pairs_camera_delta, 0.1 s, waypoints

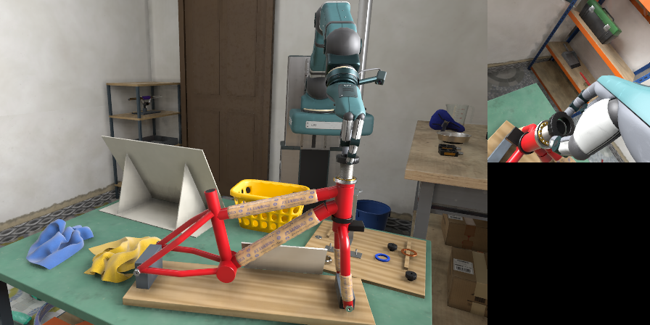R 203 -16 684, -1 97 26, -15 25 -96, 22, tips 16 22 124, 16 73 125, 6 44 63. Base. Camera 1234, 2 -97 -26

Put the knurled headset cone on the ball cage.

position x=+0 y=+6 z=+2 rotation rx=-0.2 ry=+0.4 rz=+0.1 grip=-15 thumb thumb_x=+1 thumb_y=+10 thumb_z=-2 index index_x=+1 index_y=-11 index_z=-2 middle middle_x=+0 middle_y=+0 middle_z=+0 | base forward=+0 left=+0 turn_left=+0.0
